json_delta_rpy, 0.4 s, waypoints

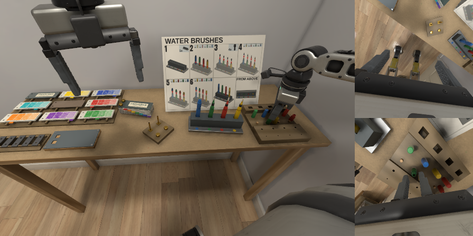R 331 -526 67, 0 0 -100, 56 -83 0, 24. L 403 -15 292, 0 0 -100, 0 -100 0, 110. Camera 114 -33 444, 65 -29 -71, -41 -91 0

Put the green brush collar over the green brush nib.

{"right": {"position": {"x": -0.3, "y": -0.7, "z": -28.5}}, "left": {"position": {"x": 0.0, "y": -0.3, "z": 0.0}}}
